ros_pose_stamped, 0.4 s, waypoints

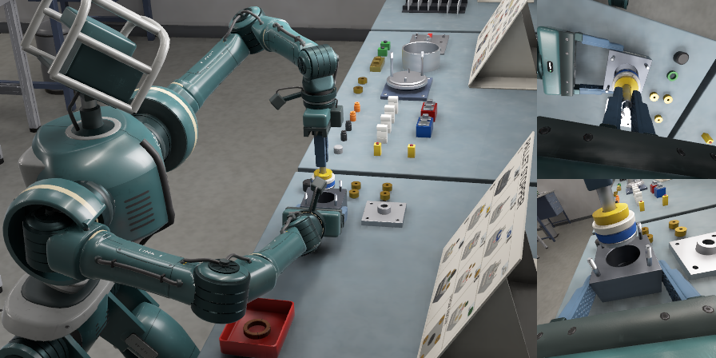R 398 218 28, -4 96 -29, 100 5 0, 84. L 396 248 134, 0 0 -100, -5 100 0, 13. Base. Camera 798 -1342 943, -28 84 -46, 96 28 -7
right_pose: {position: {x: 0.3975, y: 0.2179, z: 0.0276}, orientation: {x: -0.554, y: -0.583, z: -0.411, w: 0.429}}
right_gripper: {position: 0.0839}
left_pose: {position: {x: 0.3963, y: 0.2483, z: 0.1343}, orientation: {x: -0.023, y: 1.000, z: 0.000, w: 0.001}}
left_gripper: {position: 0.0129}
base: {forward: 0.0000, left: 0.0000, turn_left: 0.000}

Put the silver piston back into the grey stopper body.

right_pose: {position: {x: 0.3972, y: 0.2176, z: 0.0279}, orientation: {x: -0.555, y: -0.582, z: -0.412, w: 0.429}}
right_gripper: {position: 0.0739}
left_pose: {position: {x: 0.3961, y: 0.2486, z: 0.1173}, orientation: {x: -0.023, y: 1.000, z: -0.001, w: 0.000}}
left_gripper: {position: 0.0000}
base: {forward: 0.0000, left: -0.0004, turn_left: 0.000}
